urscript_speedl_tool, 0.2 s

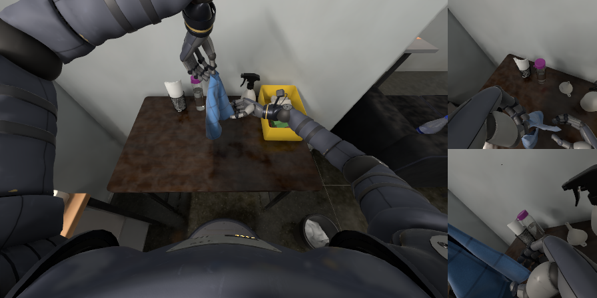R 30 451 473, -92 21 -33, -34 0 94, 32, tips 15 23 124, 21 71 126, 4 70 125, -13 71 122, -27 73 109. L -38 255 445, 39 92 6, 78 -30 -54, 0, tips 16 -43 122, 20 -57 125, 4 -55 124, -13 -52 121, -27 -54 109. Base. Head 0 57. Camera 1301, 0 84 54, 100 0 0

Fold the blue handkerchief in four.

speedl(in_tool([0.000, 0.000, 0.000, 0.00, 0.00, 0.00]), a=5) # right
rq_move(170) # right
set_thumb([0.000, 0.000, 0.000]) # right
set_index([0.000, 0.000, 0.000]) # right
set_middle([0.000, 0.000, 0.000]) # right
set_ring([0.000, 0.000, 0.000]) # right
set_little([0.000, 0.000, 0.000]) # right
speedl(in_tool([0.000, 0.000, 0.000, 0.00, 0.00, 0.00]), a=5) # left
rq_move(255) # left
set_thumb([0.000, 0.000, 0.000]) # left
set_index([0.000, 0.000, 0.000]) # left
set_middle([0.000, 0.000, 0.000]) # left
set_ring([0.000, 0.000, 0.000]) # left
set_little([0.000, 0.000, 0.000]) # left
set_base([0.000, 0.000, 0.00])
set_head([0.00, 0.00])
